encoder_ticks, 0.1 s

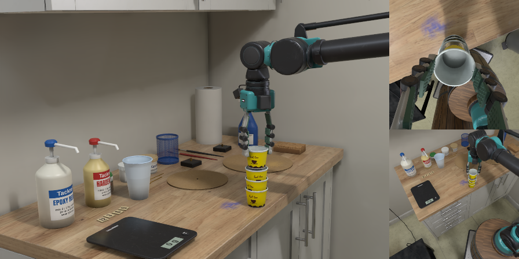R joints -43 -3 98 0 90 35, 551 278 165, 0 0 -100, 14 -99 0, 57. Camera -757 766 525, 95 -23 -21, -24 -97 -2
1560,2009,3160,2051,3071,2444,57

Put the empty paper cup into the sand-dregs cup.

1560,2014,3185,2051,3071,2444,56
